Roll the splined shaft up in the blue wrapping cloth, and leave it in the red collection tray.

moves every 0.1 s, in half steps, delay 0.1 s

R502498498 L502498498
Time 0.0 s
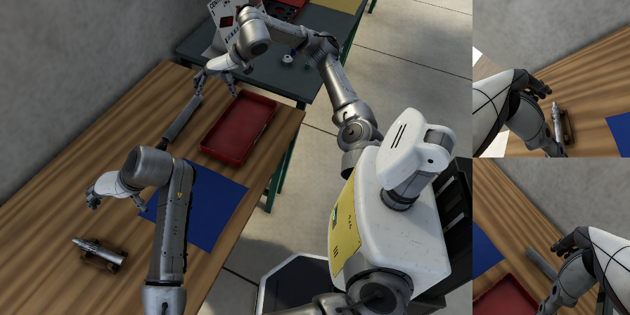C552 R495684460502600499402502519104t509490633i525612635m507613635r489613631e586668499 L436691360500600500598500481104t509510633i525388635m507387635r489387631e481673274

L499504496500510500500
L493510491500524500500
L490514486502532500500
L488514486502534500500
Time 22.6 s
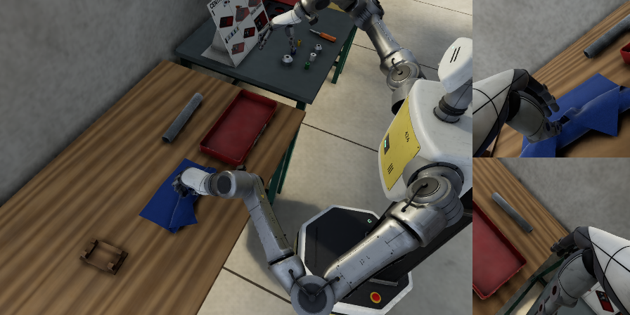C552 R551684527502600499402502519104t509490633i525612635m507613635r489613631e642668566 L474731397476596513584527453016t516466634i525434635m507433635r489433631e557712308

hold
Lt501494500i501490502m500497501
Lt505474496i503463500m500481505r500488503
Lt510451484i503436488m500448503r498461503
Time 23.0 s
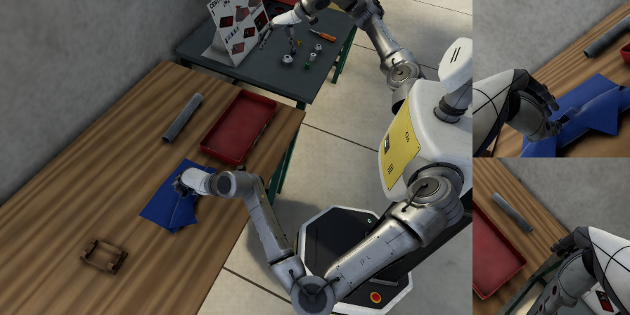C552 R551684527502600499402502519104t509490633i525612635m507613635r489613631e642668566 L475731397476596513584527453018t517459634i526421637m507428637r489431632e557712308

Lt512441471i502432475m499420485r495429488
Lt510453470i500453475m498427474r494433479
Lt506475480i500478484r494451472
Lt502491492i500490491
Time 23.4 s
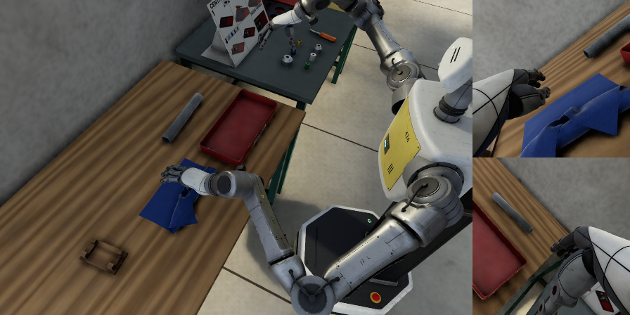C552 R551684527502600499402502519104t509490633i525612635m507613635r489613631e642668566 L475731397476596513584527453036t530398603i528351611m505340616r482349612e557712308

Lt501497497i501493493m500493492r498490490
L503500496
L516512486504500503500m500496496
L532530475505500509500
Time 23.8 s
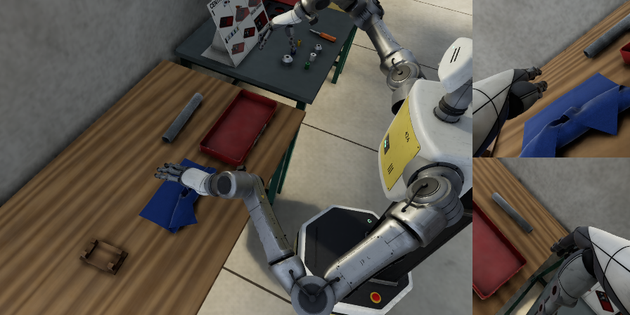C552 R551684528502600499402502519104t509490633i525612635m507613635r489613631e642668566 L476732396475596514584528453040t530396601i529345605m505335610r481343605e559714306

L540542466506498511500
L542546464506500511500
L539544468506500511500
L533542473505500509500m500500499
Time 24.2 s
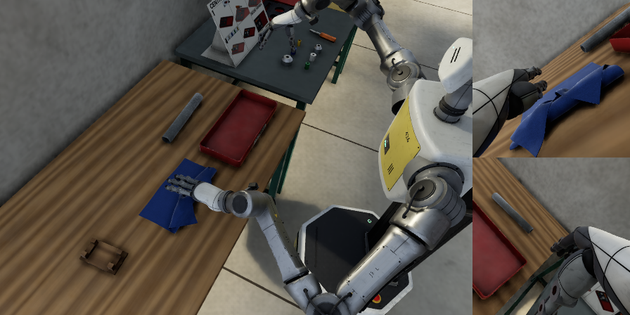C552 R551684527502600499402502519104t509490633i525612635m507613635r489613631e642668566 L485743388466592519581539456040t530396601i529345605m505334610r481343605e572724298

L521542481503500505500
L509538491m500500499
L503524496
hold
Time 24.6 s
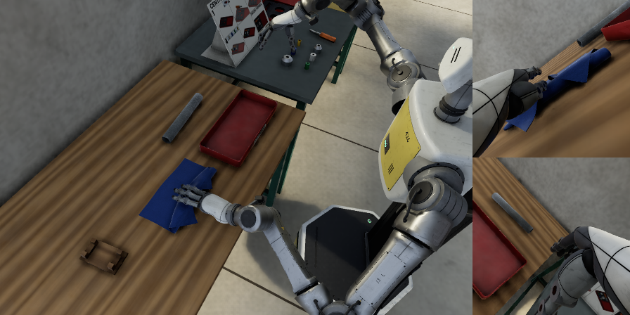C552 R551684527502600499402502519104t509490633i525612635m507613635r489613631e642668566 L486750386465592520580540456040t530396601i529345605m505334610r481343605e578729297

hold
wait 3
L500498500
hold
L500498500
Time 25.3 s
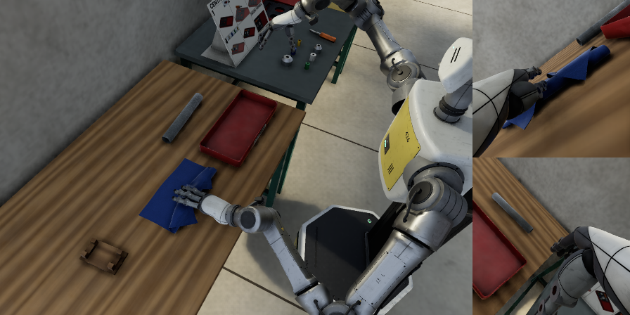C552 R551684527502600499402502519104t509490633i525612635m507613635r489613631e642668566 L486749387465592520580540456040t530396601i529345605m505334610r481343605e578729297

hold
hold
hold
L498504502
L491510505
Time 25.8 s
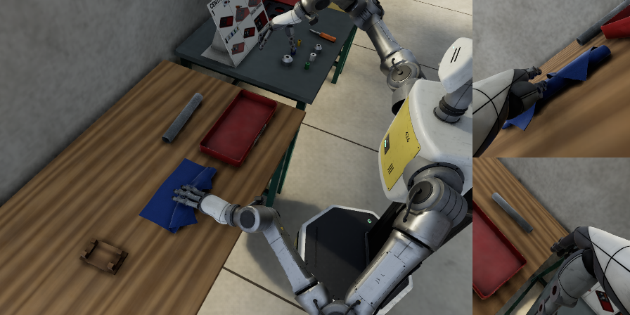C552 R551684527502600499402502519104t509490633i525612635m507613635r489613631e642668566 L486750387465592520580540456039t530395601i529345605m505334610r481343605e577730297

L483512507m500500501
L476514511
L469510516
L462504521
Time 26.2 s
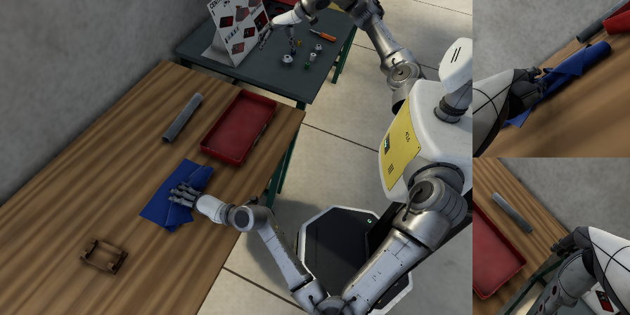C552 R551684527502600499402502519104t509490633i525612635m507613635r489613631e642668566 L480752390465592520580540456039t530395601i529345605m505334610r481343605e574731302

L460506522
L460508522
L460510520
L460510520
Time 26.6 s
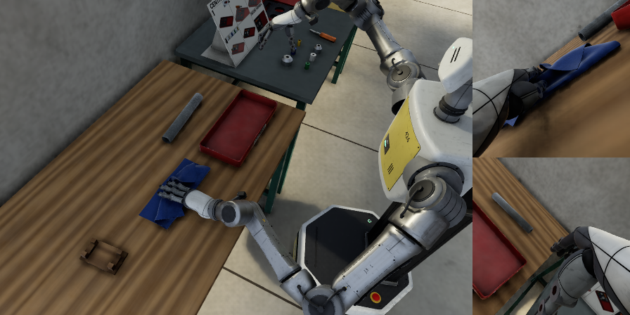C552 R551684527502600499402502519104t509490633i525612635m507613635r489613631e642668566 L470755396465592520580540456040t530395601i529345604m505334610r481343605e568731310

L460510520
L460512520
L460512522
L460514520i500502502r501501501
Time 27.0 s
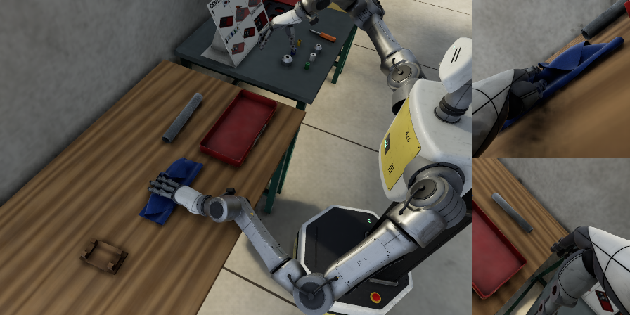C552 R551684527502600499402502519104t509490633i525612635m507613635r489613631e642668566 L462756400464591520580541456040t531394600i529343602m505334610r480342604e563731318

L459514520i500503503r501502501
L459516520t499502503i500504504
L465514519i500505505
L472514514t499503504i500505506m500502501r500499500
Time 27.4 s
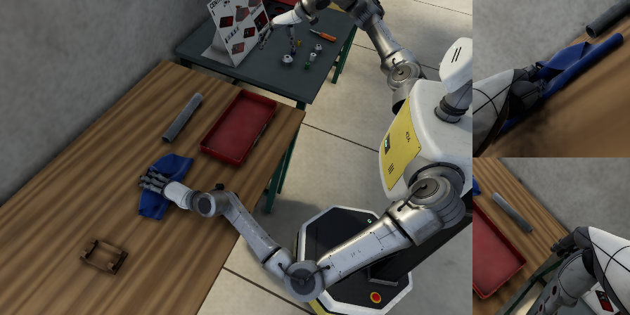C552 R551684527502600499402502519104t509490633i525612635m507613635r489613631e642668566 L453756405463591521579542456039t531394599i528343602m505333609r481345606e558729326

L483514505t499504505i500505506
Lm499502501
Lt499504505i501506507
Lt499505506i501506507m500499500
Lr500502502
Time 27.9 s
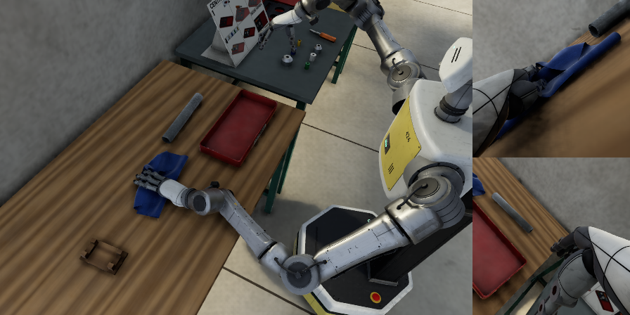C552 R551684527502600499402502519104t509490633i525612635m507613635r489613631e642668566 L451756406463591521579543456038t531394599i528344603m504335610r481342604e557729328

L500490498498500498500i501506508
L503472496497500495500t498506506i501506508r500502501
L503458492495500493500t499504504r500500499
L504446486493500491500t500501501
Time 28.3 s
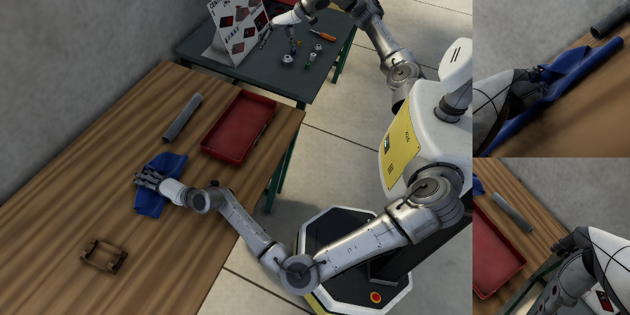C552 R551685527502600499402502519104t509490633i525612635m507613635r489613631e642668566 L451753406464591520580541456042t529399605i529349609m505334610r481345606e555725326

L501438480492500485500t500498498i500496495r500499499
L496440471488500474500t501496496i500494493
L493444469482500469500i500495494
L491446466480500469500i500499498
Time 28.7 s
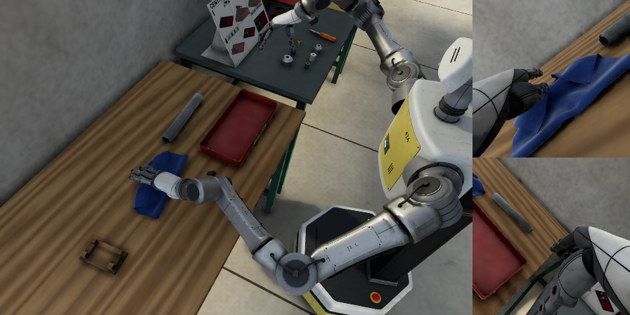C552 R551684527502600499402502519104t509490633i525612635m507613635r489613631e642668566 L451741401478597512585525453041t530397603i529345605m505334610r481344605e548709324

L491446466482500469500
L491446468484500471500
L494458475489500478500
L498478488
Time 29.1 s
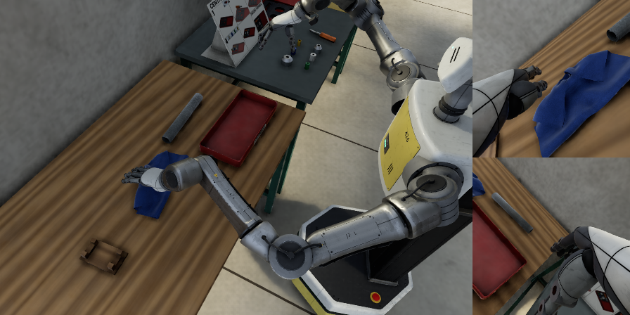C552 R551684527502600499402502519104t509490633i525612635m507613635r489613631e642668566 L449730393501600499587498451040t530396602i529345605m505334610r481344605e542693329

hold
hold
hold
Li498504505m500501501
Lt499506502i493524522m499525519r500509509
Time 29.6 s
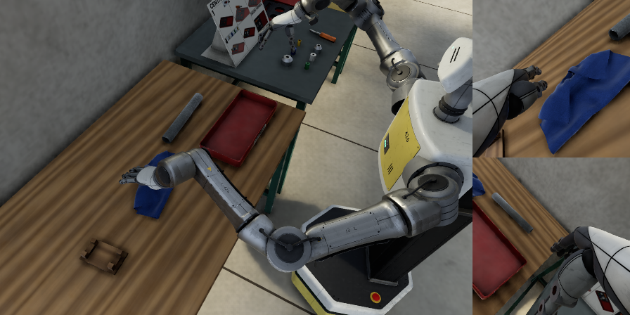C552 R551684527502600499402502519104t509490633i525612635m507613635r489613631e643668566 L449729393502600499587498452039t530396602i529346605m505334610r481344605e541693330

Lt496521501i489559533m499576523r502552525
Lt494541493i491589525m501609489r506598505
Lt493549487i496573510m503587455r508598462
Lt497532482m503543448r506559443
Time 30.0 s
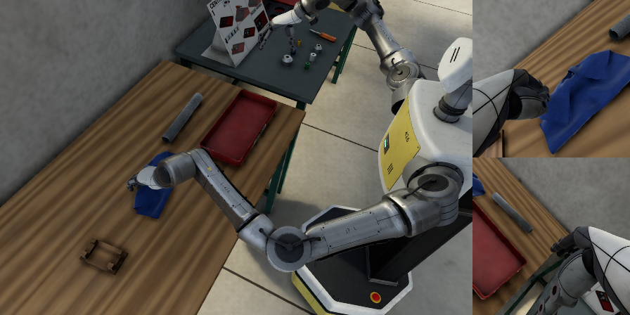C552 R551684527502600499402502519104t509490633i525612635m507613635r489613631e643668566 L449729393502600499587498452000t523438604i516424639m505443609r487440613e541693330

hold
Lt500503492i500505499
Lt500502497i500503499r500500496
L502506498503500507500t500501497i500503499
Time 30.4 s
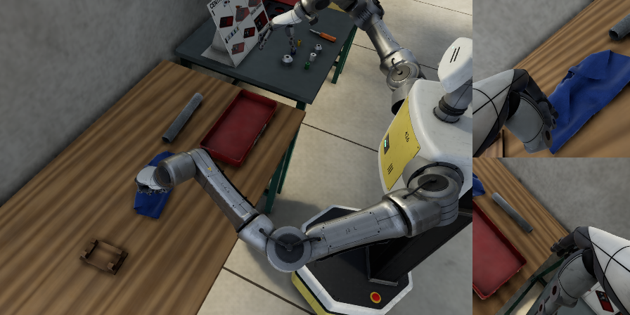C552 R551684527502600499402502519104t509490633i525612635m507613635r489613631e643668566 L449729393502600499587498452000t522451589i518445636m507453581r489457573e541693330

L500518498509500520500t500501498
L500526498516500529500
L500528500520500531500
L502530502516500525500
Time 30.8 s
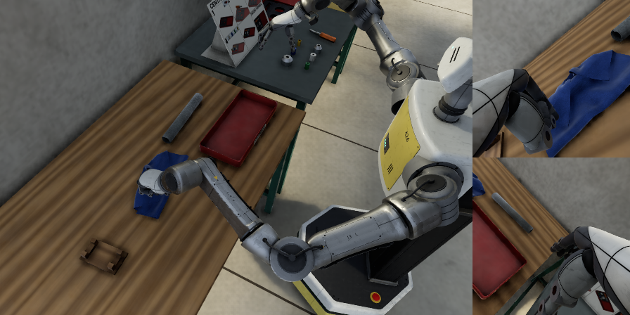C552 R551684527502600499402502519104t509490633i525612635m507613635r489613631e643668566 L448733393487599507587515452000t523452587i518448635m507453581r489457571e546703322

L502532502508500513500e515536494
L499532504e505518505
L500532502
L502524500
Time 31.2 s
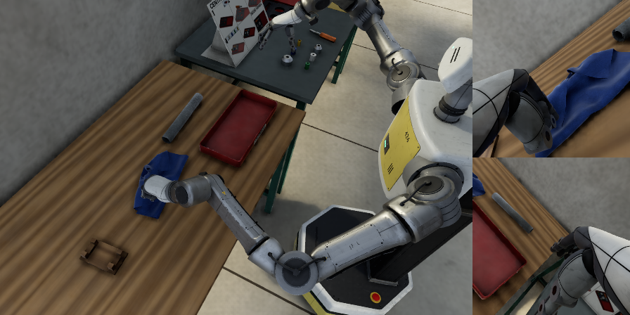C552 R551684527502600499402502519104t509490633i525612635m507613635r489613631e643668566 L447741394478597512585525453000t523452587i519448635m507453581r489457571e549708321

hold
L502500498
hold
hold
L500500498
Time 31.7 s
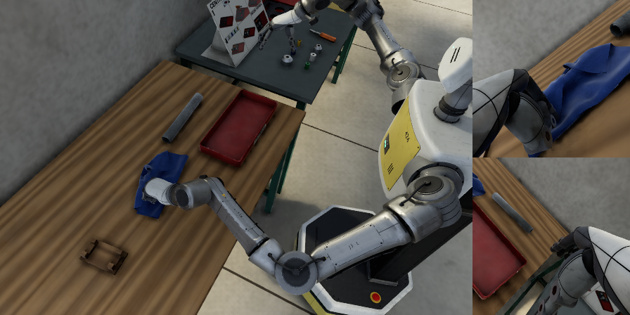C552 R551684527502600499402502519104t509490633i525612635m507613635r489613631e642668566 L447742395478597512585525453000t523452587i519448634m507453581r489457571e549709322

hold
hold
L502502498
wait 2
L507502495
L518502489i500501500
L529502482
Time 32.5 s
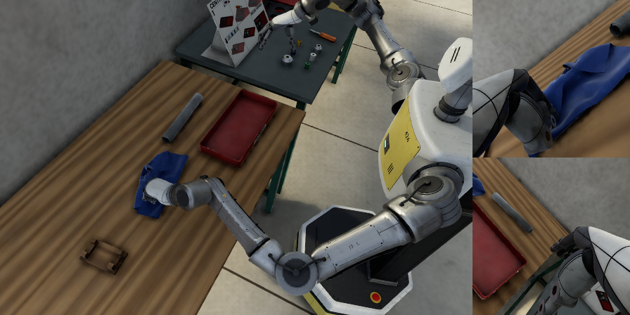C552 R551684527502600499402502519104t509490633i525612635m507613635r489613631e642668566 L450743393478597512585525453000t523452587i518446635m507453581r489457571e550710320

L536502479
L538502479
L538502479i500501499
L538502477500500500500
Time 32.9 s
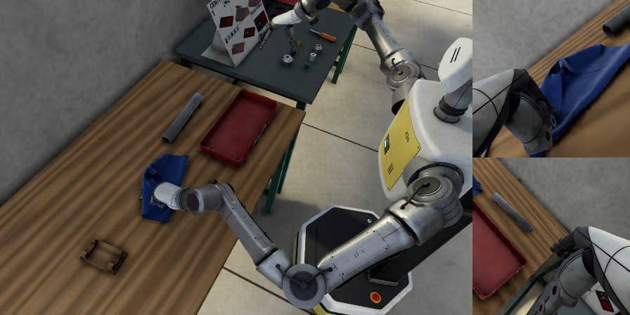C552 R551684527502600499402502519104t509490633i525612635m507613635r489613631e642668566 L456743390478597512585525453000t523452587i519449634m507453581r489457571e554712313

L540502478
L538502479
L533502483i500500499
L524502486
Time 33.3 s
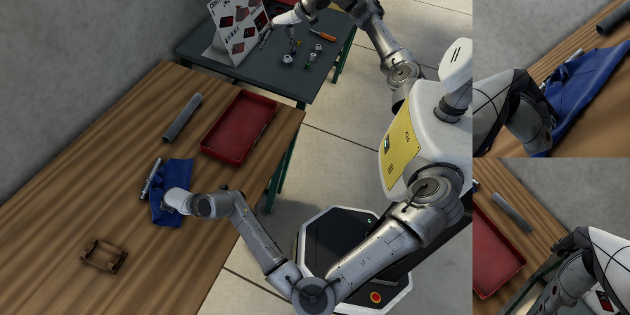C552 R551684527502600499402502519104t509490633i525612635m507613635r489613631e642668566 L464743385477597512585526454000t522453587i519451634m507453581r489457571e559713306

L513502492
hold
hold
Li500499500
L499504494500506500500
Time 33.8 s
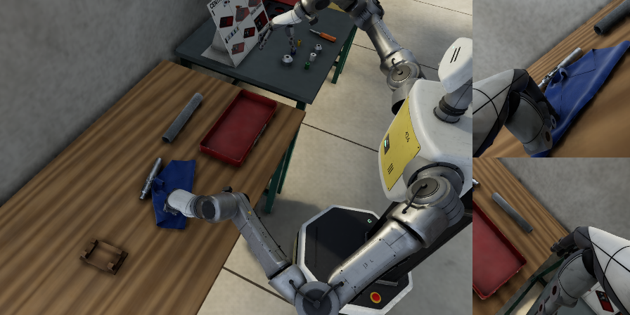C552 R551684527502600499402502519104t509490633i525612635m507613635r489613631e642668566 L465743385478597512585525453000t522453587i519451633m507453581r489457571e560713305

L494504489500516500500
L490506484500522500500
L488506484500524500500i499497501
L486506484500524498500i499496501
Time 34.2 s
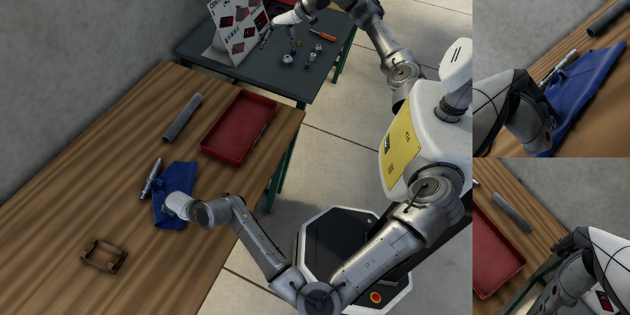C552 R551684527502600499402502519104t509490633i525612635m507613635r489613631e642668566 L463743383480597515576526440000t522453587i519452633m507453581r489457571e559708302

L486506484500524498500
L487506482500524500500i499495502
L487506482500524500500
L486506484500524500500i499495502
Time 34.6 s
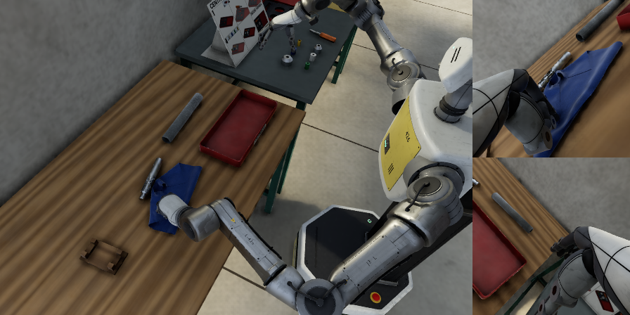C552 R551684527502600499402502519104t509490633i525612635m507613635r489613631e642668566 L460743380483597519563525427000t522453587i519449634m507453581r489457571e557701302

L486506484500524500500i499494502
L486506484500524498500
L488506484500524498500
L488506486500524500500i500499500
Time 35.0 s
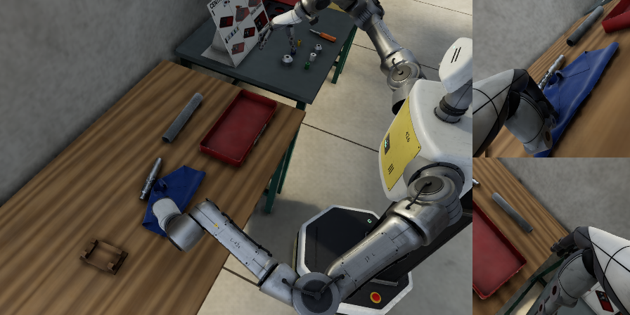C552 R551684527502600499402502519104t509490633i525612635m507613635r489613631e642668566 L457743377487597522549526417000t523452587i518444636m507453581r489457571e554699305

L488506486498522500500
L492506489498516500500i500502500
Li500503499
Li500504499
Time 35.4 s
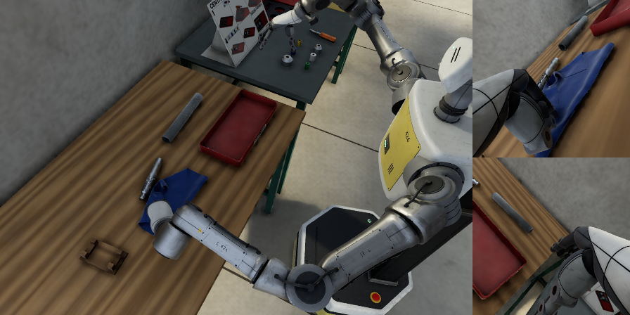C552 R551684527502600499402502519104t509490633i525612635m507613635r489613631e642668566 L455743376489597523541526413000t523452587i518445636m507453581r489457571e551699310

hold
Li500503499
L500496498500500500500
L498480502
L495460503i500503499
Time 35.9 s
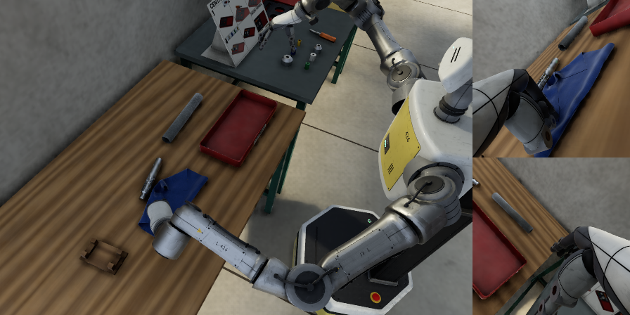C552 R551684527502600499402502519104t509490633i525612635m507613635r489613631e642668566 L455742376489597523541526413000t523452587i519448634m507453581r489457571e551698310

L493444505i500501500
L493442507i500499500
L497460506
hold
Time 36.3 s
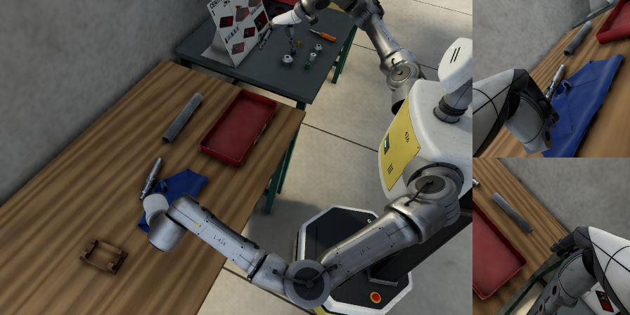C552 R551684527502600499402502519104t509490633i525612635m507613635r489613631e642668566 L453731377489597523541525413000t522452587i519451634m507453581r489457571e549693311

L500498500
Li500498501
hold
Lt500499506i499491503m500500503r500500501
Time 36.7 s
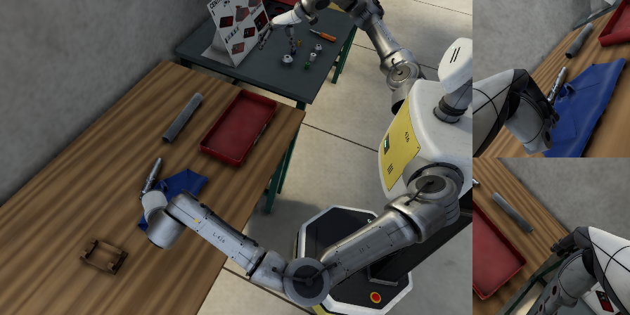C552 R551684527502600499402502519104t509490633i525612635m507613635r489613631e642668566 L453731377489597523541526413000t522453587i519450634m507453581r489457571e549693311

Lt496506528i498476505m499499519r500502512
Lt491529545i501457504m498478542r498490540
Lt488554539i503451499m499444549r498458556
Lt490548520i505463496m499444533r498439546
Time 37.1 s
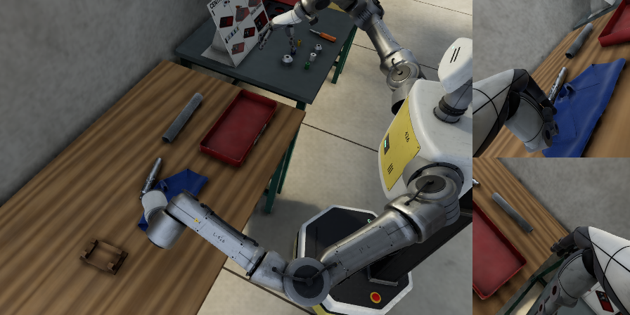C552 R551684527502600499402502519104t509490633i525612635m507613635r489613631e642668566 L453731377489597523541526413040t514477632i519409639m505433623r488448612e549693311

Lt495531502i506478496m502461512r500441520
Lt498512497m502481501r502473503
Lm501490500r501485498
hold
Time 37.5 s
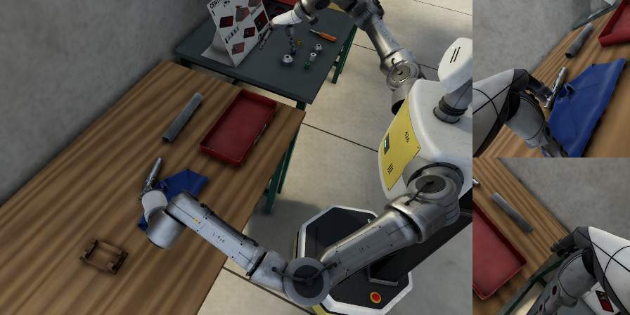C552 R551684527502600499402502519104t509490633i525612635m507613635r489613631e642668566 L453731377489597523541526413102t509508633i525388635m507392636r488393632e549693311

L502498502500494498500t501496501i500505501m500506500r500501499
L501496508498478498500t501492501i500508501m500511500r500508500
L502496516498468498500t502489501i500511500m500512500r500512500
L503496521500464500500t502489500i500510500m500510500r500511500
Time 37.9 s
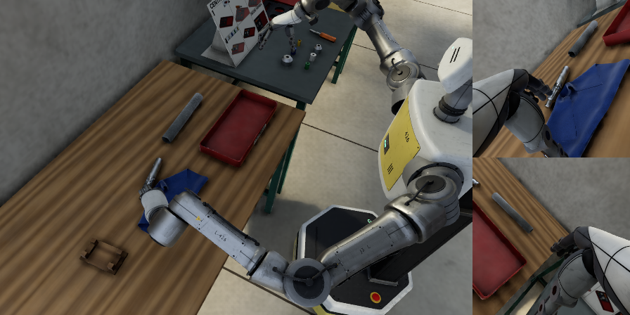C552 R551684527502600499402502519104t509490633i525612635m507613635r489613631e642668566 L453731379488597521551524417092t510504634i525394636m506397635r488394631e550692309

L503496521500462500500t502490500i500510500m500510500r500511500
L503496521500464498500t502490500i500510500m500511500r500511500
L503498521500464498500t502489500i500511500m500511500r500511500
L503498521500464500500t502489500i500511500m500511500r500511500
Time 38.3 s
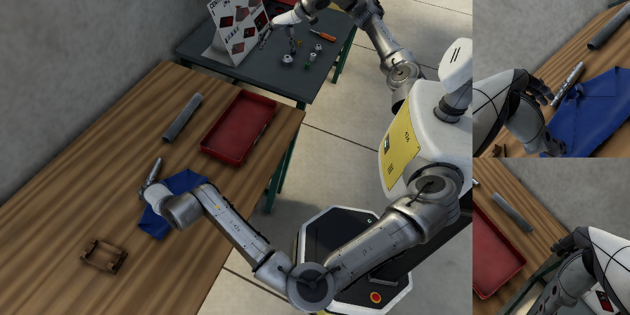C552 R551684527502600499402502519104t509490633i525612635m507613635r489613631e642668566 L453730383484597517572523435066t512491634i525408636m506410635r488409631e551693308

L501498522498464500500t502490500i500511500m500511500r500511500
L501500522498462498500t502490500i500511500m500511500r500511500e490518529
L501500522500462498500t501491500i500511500m500511500r500511500
L501500522500464500500t501491500m500505500r500505500
